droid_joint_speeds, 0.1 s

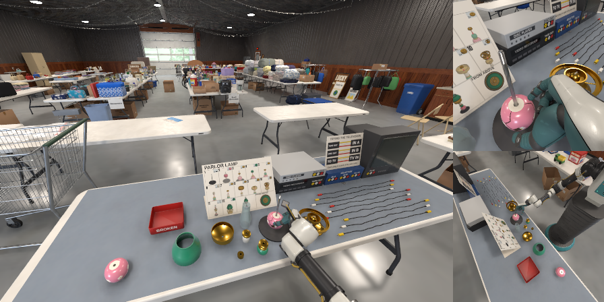R joints -2 34 88 -1 -44 101, 496 -500 865, 61 21 -77, 32 -95 0, 41, tips 15 8 124, 15 85 126, 6 43 74, -10 40 66, -21 39 59. Torso joints 399. Base. Camera 80 -42 1530, 81 -35 -47, -40 -92 0

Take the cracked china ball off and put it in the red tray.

[0.22, -0.04, -0.33, 0.02, 0.10, -0.06, 0.57, 0.000, 0.000, 0.000, 0.000, 0.000, 0.000, 0.000, 0.000, 0.000, 0.000, 0.000, 0.000, 0.000, 0.000, 0.000, 0.000, 0.000, 0.000, 0.00]
